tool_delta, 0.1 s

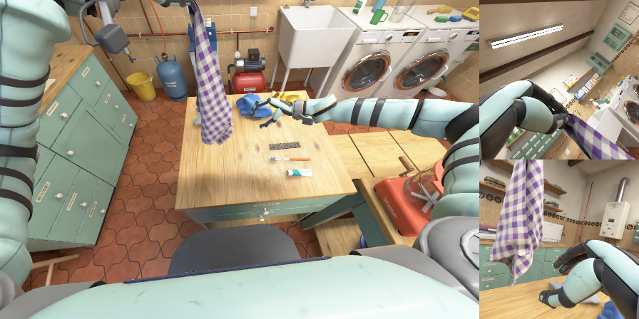R 66 390 407, -73 66 -19, -58 -46 67, 39, tips 13 14 105, 17 65 106, 4 66 105. L -85 83 359, 48 64 60, -40 77 -50, 0, tips 14 -41 102, 16 -48 106, 4 -37 101. Base. Head -6 54. Camera 1424, 1 85 53, 100 -1 0

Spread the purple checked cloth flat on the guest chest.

R505503502495509513499t501500500i500499500 L500500500t502484491i500520491m500501499
